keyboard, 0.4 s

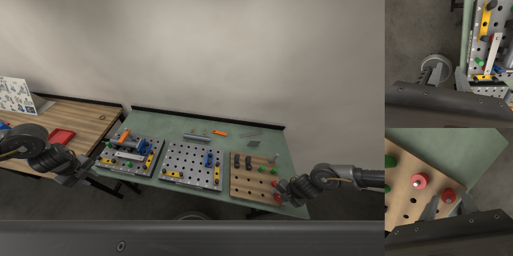R 455 751 140, 0 100 0, 56 0 -83, 54. L -449 585 184, 0 100 0, 42 0 91, 32. Base. Head 0 51. Camera 812, 0 78 63, 100 0 0

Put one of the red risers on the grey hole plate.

R> f9
